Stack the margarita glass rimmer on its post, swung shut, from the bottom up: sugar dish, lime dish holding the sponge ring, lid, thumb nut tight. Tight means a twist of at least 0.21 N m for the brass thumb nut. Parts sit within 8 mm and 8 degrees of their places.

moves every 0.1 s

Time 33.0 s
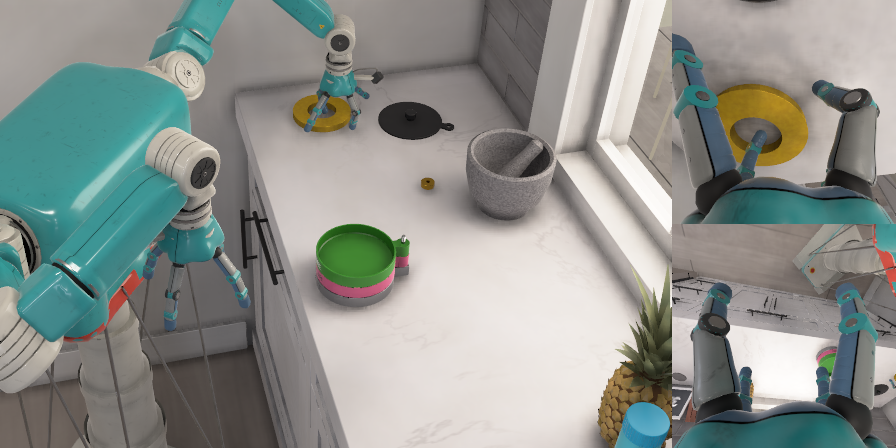C541 R462732481500600500535500594126t500427623i572500623m500572623r428500623e415706433 L511816707500600500571500430072t500546623i596500609m500460623r404500608e456716699

L500502501t500493500m500504500
Lt500500499m500502500
Lt500493499i499500501m500513498r502500502
L499498500t500496500i500500499m500501500r500500501
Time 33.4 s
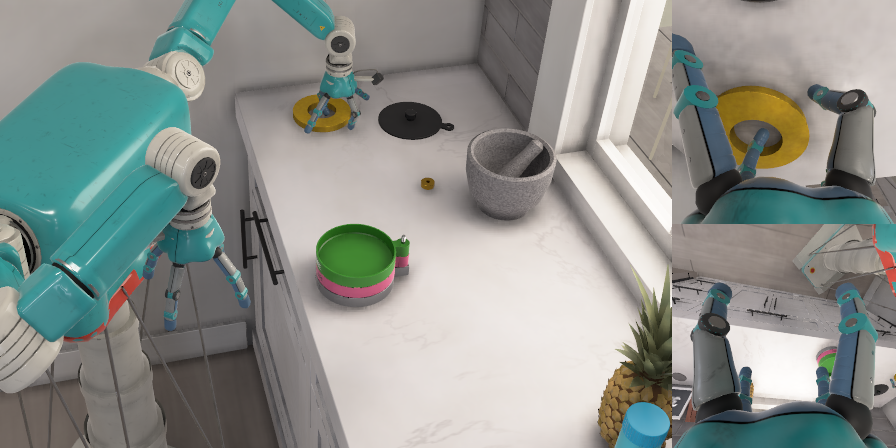C541 R462732481500600500535500594126t500427623i572500623m500572623r428500623e415706433 L511817707500600500571500430059t500539623i596500609m500468623r404500609e456716699

Lt500495500
Lt500490501i501500499m500504501
L499497500t500489500m500512500
Lt500488500r499500499
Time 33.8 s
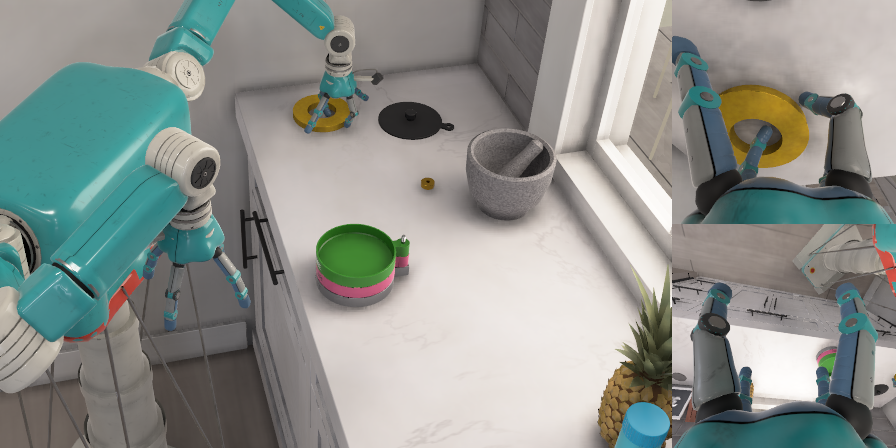C541 R462732481500600500535500594126t500427623i572500623m500572623r428500623e415706433 L511816707500600500571500430043t500529623i595500610m500473624r405500610e456716699

L500499500t500487500i502500498m500513500
L500501500t500488500m500513500
Lt500490499m500507499
L499501500t500490494i500500499m500517491r500500499
